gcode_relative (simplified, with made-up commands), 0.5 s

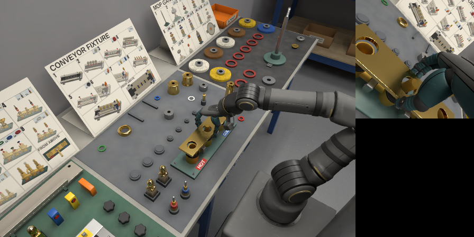R 370 -18 90, 2 2 -100, 100 -1 2, 49, tips 15 7 105, 20 69 105, 6 69 105. Base. Camera 85 541 779, 41 -56 -72, -81 -59 -1

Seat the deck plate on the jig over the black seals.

G91 G1 X0.1 Y0.5 Z-15.7 A0.0 B0.0 C0.0 S8.0
M100 (thumb) -1.1 3.1 -1.2
M100 (index) -0.3 -4.7 -1.6
M100 (middle) -0.4 -3.6 -1.1
